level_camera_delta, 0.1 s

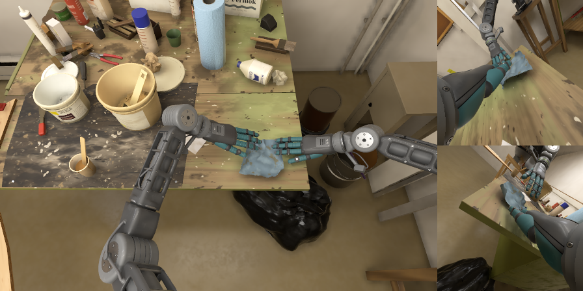R 257 820 371, -17 98 13, -97 -19 13, 30, tips 55 104 75, 27 143 97, 5 154 102, -18 145 97. L -1 752 374, 9 99 9, -100 9 2, 29, tips 56 -104 74, 27 -144 97, 4 -153 102, -18 -145 97. Base. Camera 1587, -3 89 46, 100 4 0

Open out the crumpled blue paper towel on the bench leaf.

R505519493497500490485i497485514m504480518r500499501 L510527504500500500499t500500500i500500500m500500500r500500500 B500500500
